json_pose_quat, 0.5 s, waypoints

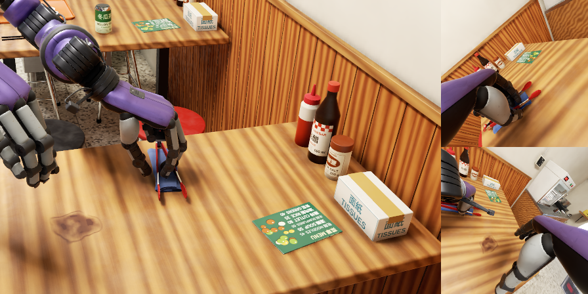R 759 -87 216, 0 0 -100, 100 0 0, 168, tips 26 -18 216, 37 182 218, 7 183 219, -22 184 213, -49 181 180. L 918 243 44, 12 6 -99, -87 -48 -13, 21, tips 26 -60 218, 42 -107 220, 11 -106 219, -17 -72 113, -38 -69 103. Camera 1494 -810 856, -30 80 -53, 91 40 8
{"right": {"position": [0.759, -0.087, 0.216], "rotation": [0.001, -0.707, -0.707, 0.000], "gripper": 0.168, "thumb": [0.026, -0.018, 0.216], "index": [0.037, 0.182, 0.218], "middle": [0.007, 0.183, 0.219], "ring": [-0.022, 0.184, 0.213], "little": [-0.049, 0.181, 0.180]}, "left": {"position": [0.918, 0.243, 0.044], "rotation": [0.054, -0.859, 0.508, -0.036], "gripper": 0.021, "thumb": [0.026, -0.060, 0.218], "index": [0.042, -0.107, 0.220], "middle": [0.011, -0.106, 0.219], "ring": [-0.017, -0.072, 0.113], "little": [-0.038, -0.069, 0.103]}}

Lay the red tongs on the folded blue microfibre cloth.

{"right": {"position": [0.759, -0.087, 0.217], "rotation": [0.000, -0.707, -0.707, 0.000]}, "left": {"position": [0.886, 0.246, 0.112], "rotation": [0.053, -0.859, 0.508, -0.035], "gripper": 0.017, "index": [0.042, -0.104, 0.220], "middle": [0.011, -0.104, 0.219], "ring": [-0.017, -0.071, 0.115], "little": [-0.037, -0.069, 0.104]}}
